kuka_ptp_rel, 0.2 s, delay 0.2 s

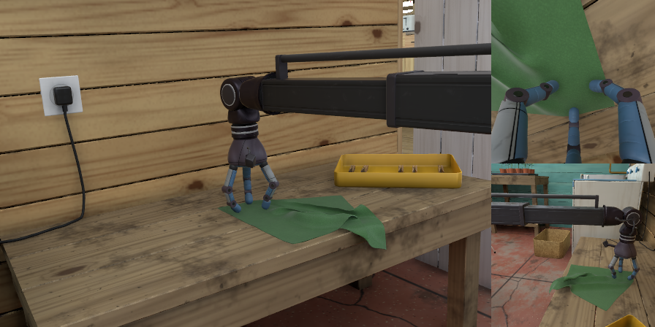R joints -52 275 275 -1 -91 -26, 665 769 436, 0 -2 -100, 22 98 -2, 54, tips 0 -34 147, 31 19 147, -30 19 147. Torso joints 201. Camera -368 528 762, 95 23 -22, 22 -97 -6

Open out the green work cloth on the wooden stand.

PTP_REL {A1 0.06, A2 -0.8, A3 -0.8, A4 0.20, A5 0.38, A6 0.08}
GRIP(56.2)
SET_index({index_x -1.2, index_y -1.6, index_z 0.7})
SET_middle({middle_x 0.7, middle_y -1.4, middle_z -0.4})
SET_torso({t1 2.5})
